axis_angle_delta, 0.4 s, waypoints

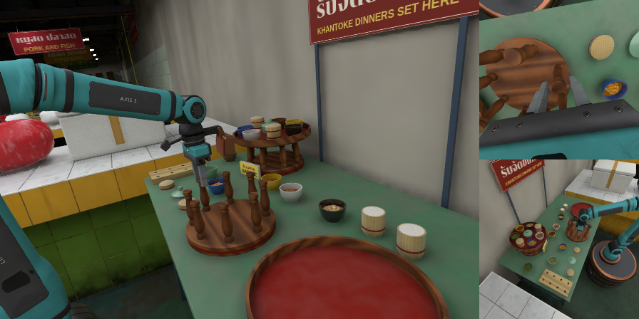R 492 144 136, 0 0 -100, 0 100 0, 41. Base. Camera 233 -664 465, 42 85 -31, 87 -48 -13

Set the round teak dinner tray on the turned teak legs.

position: 0.5 -1.8 5.2; rotation: 0.64 -0.13 0.75 1.3
base: 0.0 0.0 0.0
